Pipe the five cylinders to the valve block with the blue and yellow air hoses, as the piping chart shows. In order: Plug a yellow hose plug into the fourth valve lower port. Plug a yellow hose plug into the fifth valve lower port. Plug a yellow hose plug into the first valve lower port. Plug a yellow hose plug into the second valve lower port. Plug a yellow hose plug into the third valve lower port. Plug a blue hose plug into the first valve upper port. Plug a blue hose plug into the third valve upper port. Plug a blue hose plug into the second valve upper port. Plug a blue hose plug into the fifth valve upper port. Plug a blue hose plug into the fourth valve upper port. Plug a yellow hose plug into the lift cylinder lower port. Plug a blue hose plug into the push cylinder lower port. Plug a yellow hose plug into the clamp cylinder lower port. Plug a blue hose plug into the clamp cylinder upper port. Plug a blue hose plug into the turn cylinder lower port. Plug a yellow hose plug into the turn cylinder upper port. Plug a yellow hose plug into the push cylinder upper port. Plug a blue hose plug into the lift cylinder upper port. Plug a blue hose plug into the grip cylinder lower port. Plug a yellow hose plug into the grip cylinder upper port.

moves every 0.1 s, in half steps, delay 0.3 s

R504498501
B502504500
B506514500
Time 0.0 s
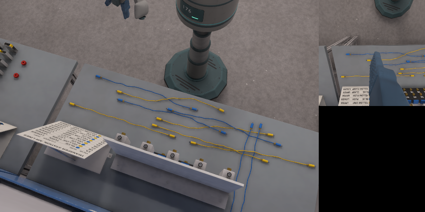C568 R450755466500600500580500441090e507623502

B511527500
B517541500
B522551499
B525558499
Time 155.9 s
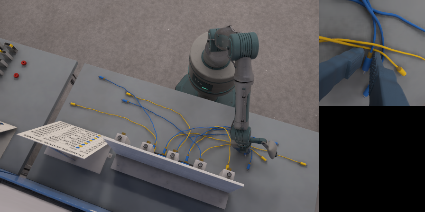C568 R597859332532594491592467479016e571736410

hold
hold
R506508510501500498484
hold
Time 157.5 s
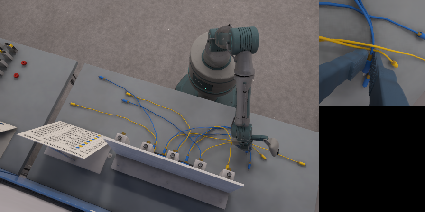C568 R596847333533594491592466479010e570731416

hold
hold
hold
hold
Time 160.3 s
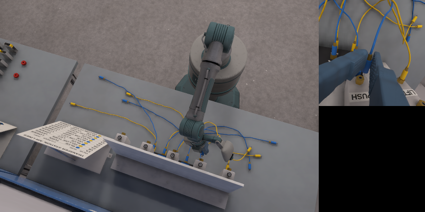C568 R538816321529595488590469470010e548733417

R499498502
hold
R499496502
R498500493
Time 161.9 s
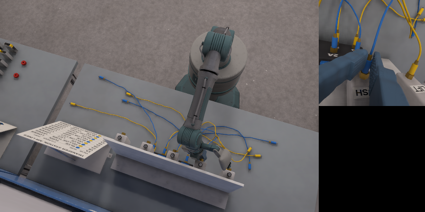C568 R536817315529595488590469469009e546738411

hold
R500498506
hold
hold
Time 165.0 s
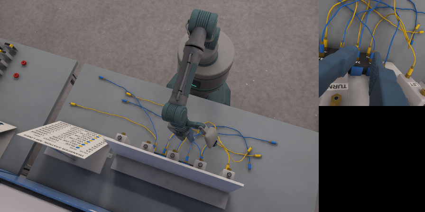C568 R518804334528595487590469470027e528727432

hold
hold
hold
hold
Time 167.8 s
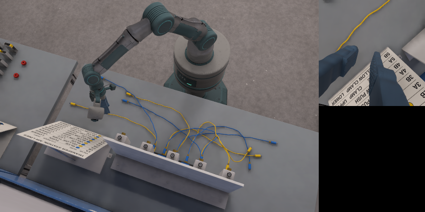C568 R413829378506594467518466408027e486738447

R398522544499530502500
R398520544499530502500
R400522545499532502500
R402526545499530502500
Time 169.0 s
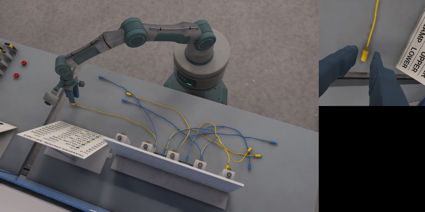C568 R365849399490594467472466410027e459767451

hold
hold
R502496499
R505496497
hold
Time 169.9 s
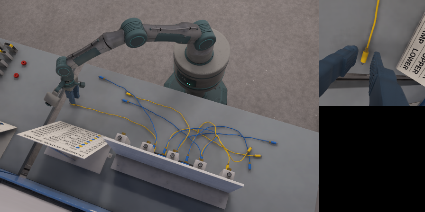C568 R365849399490594467472465410027e459766451

R496546486
R499538496
R502526501
R504522501
R502512501
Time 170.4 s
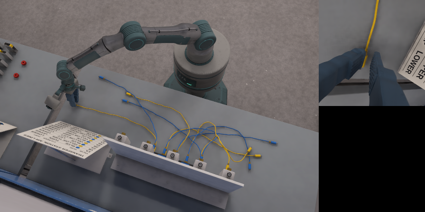C568 R364856396490594467472466410014e457771449

hold
hold
hold
R502502501500500500493
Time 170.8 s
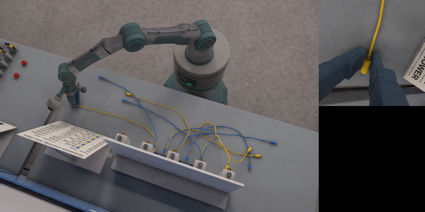C568 R364859396490594467472465410013e456772449

R502502501500500500493
R502502501500500500494
R502502501500500500495
R506484500500500500495
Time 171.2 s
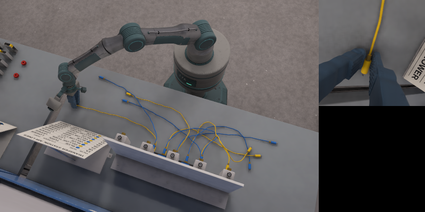C568 R364859396490594467472465410011e456772449

R511452497500500500495
R522422496
R533410495
R533430495
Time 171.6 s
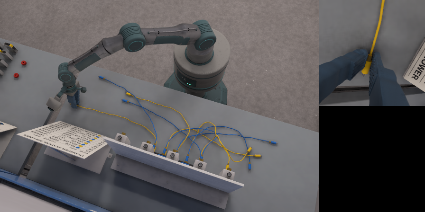C568 R364858396490594467472465410010e457770449

R519462497
hold
R502500501
hold
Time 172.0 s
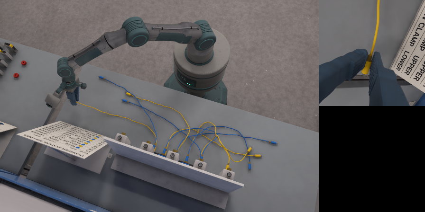C568 R369843395489594467472465410010e463761450

R509494498500498500500
R533484486502488501500
R563476474502478501500
R589466463502468501500
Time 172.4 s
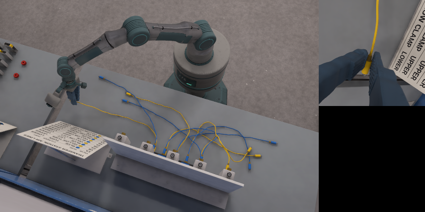C568 R369844395490594467472465410010e463761450

R602466462502464501500
R607464457504460499500
R607464457504460499500
R606464455504460499500
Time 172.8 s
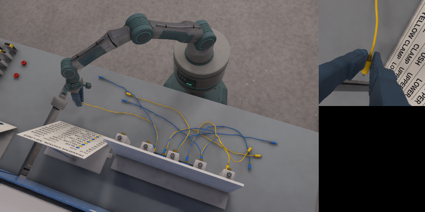C568 R382839390495594467488466407010e471751448

R604466456502460499500
R604464456502458499500
R605464457502458499500
R606462455502460501500
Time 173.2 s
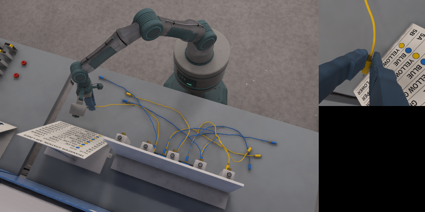C568 R402833381503595469514469406010e481742445

R608462455502460501500
R606460455502460501500
R607462457502460501500
R609464458502460501500
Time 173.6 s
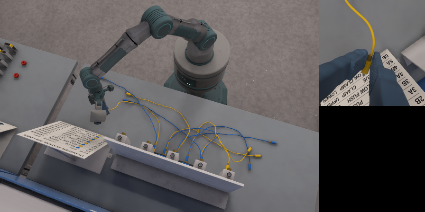C568 R423826372510596473540471413010e492736443

R611464458502460501500
R607462457502460501500
R607464459502460501500
R605466459500460500500
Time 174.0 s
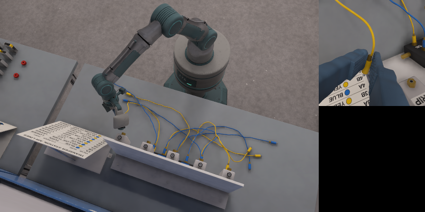C568 R444819363516596478563473427010e502731440

R604468461500460500500
R602468460502462501500
R597472458501464502500
R570496457499472502500
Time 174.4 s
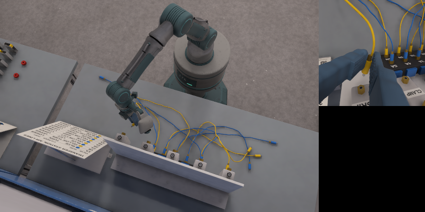C568 R465813354520597484581475447010e510729437

R541524457498482499500
R511546461499492498500
R498546470
R494530484
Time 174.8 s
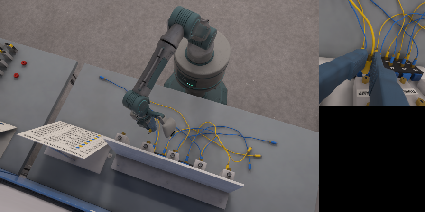C568 R482810345521597489591477466010e515730432

hold
hold
hold
hold
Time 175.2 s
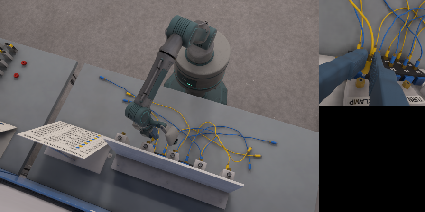C568 R482818340522597490592476469010e513734428

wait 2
R499498504
hold
R499498504
hold
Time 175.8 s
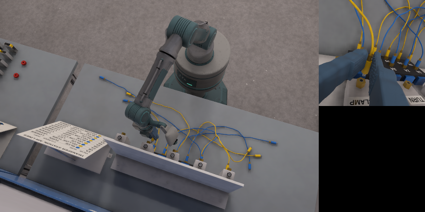C568 R481818340522597489592476468010e513734428

hold
R498498493
R494498486
R495498482
R496498484
R497496487
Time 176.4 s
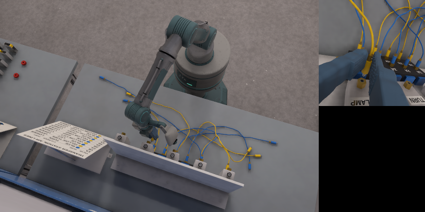C568 R481818339522597489592476468010e512735426

R496498486
R494498484
R492498483
R494498486
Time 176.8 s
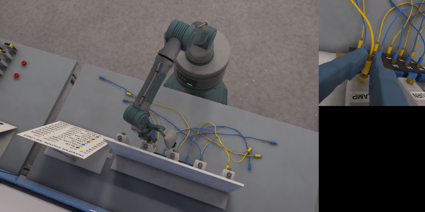C568 R480818336522597490592476468010e511737424

hold
R499500498498500501500
R501500502
R501500504
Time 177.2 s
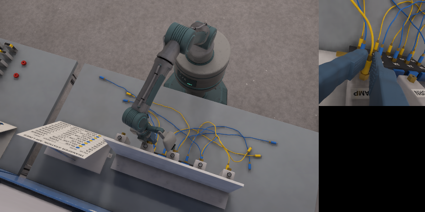C568 R479818335523597491592476468010e510739422

hold
hold
R501500502500500500516
R499498502
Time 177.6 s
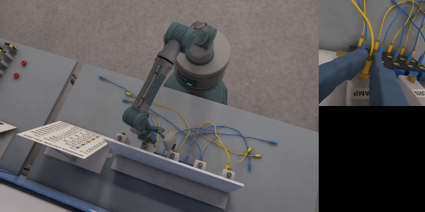C568 R479818335522597490592476469010e511738423

hold
R500498500
hold
R501496502
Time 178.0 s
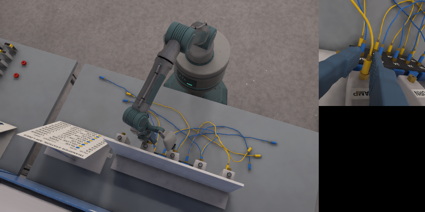C568 R479818335522597490592476469026e511738423

R506492510
R509484521
R513466537
R511446549
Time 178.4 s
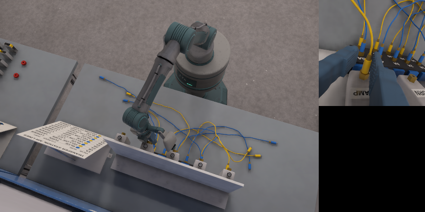C568 R480818335522597490592476469026e511737424

R506440562500506500500
R493452569500512500500
R471480575501522498500
R450506575501532498500
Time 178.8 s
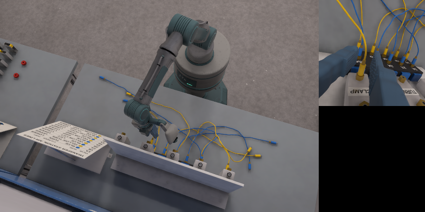C568 R482809344522597489591476468026e515731432

R437524578501538496500
R434528579501538498500
R434530579501540498500
R433528575498540499500
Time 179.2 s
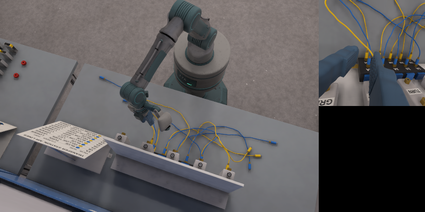C568 R473809358521597485583474450026e515725443

R433528575498540499500
R433526575500540500500
R433526575501540498500
R433528575500540500500
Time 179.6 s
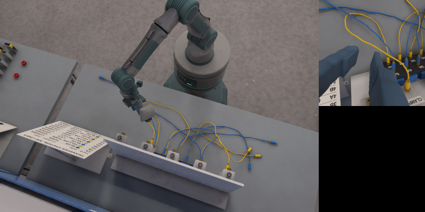C568 R460815373518596478566472430026e513723451

R435530577500540500500
R437528578500540500500
R437528576498540499500
R437528576498540501500
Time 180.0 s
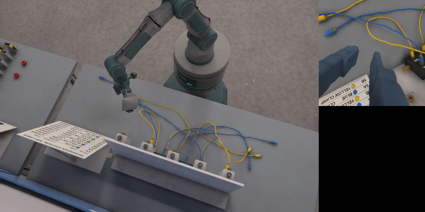C568 R447821388512596473543471415026e510722457

R437528576499540502500
R435528575500538500500
R435530575500540500500
R435530575498540501500
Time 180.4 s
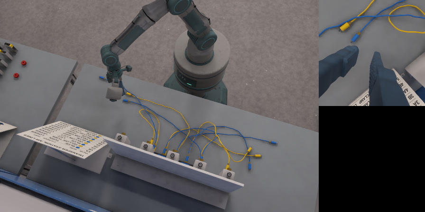C568 R434827404505595469518469407026e506722462

R435528575498540501500
R433528575499540502500
R432528574499540502500
R435528575499538502500
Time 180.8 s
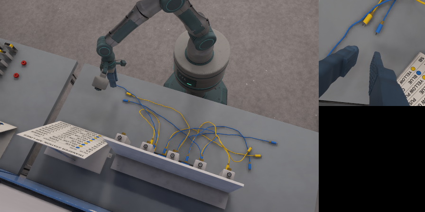C568 R420834419497594467492467406026e500724466

R441532569499536502500
R451536557499532502500
R469542535499522502500
R484542519
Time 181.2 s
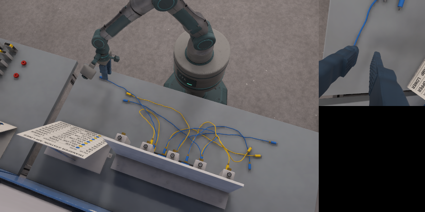C568 R407840434489594468467466412026e492727471

R496528505
R502510501
hold
hold
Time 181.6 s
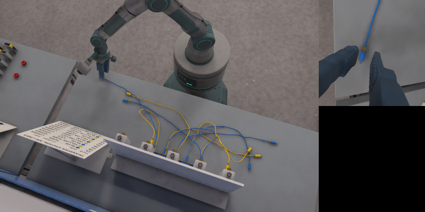C568 R402849439485594469459466416026e487731472

R502498501500502500500
R502498501
hold
hold
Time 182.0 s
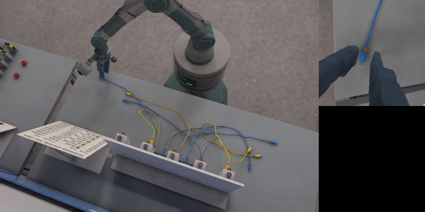C568 R402849439485594469458466416026e487731471

hold
hold
R504496499
hold
R504496499
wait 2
R497518497500500500488
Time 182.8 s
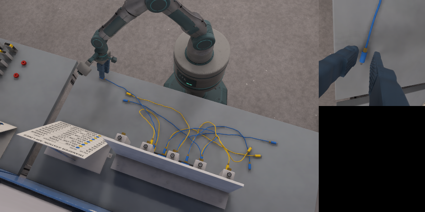C568 R403849439485594469458466416026e487731471

R493538494
R495546496500498500500
R498536499
R501526502
R504524501
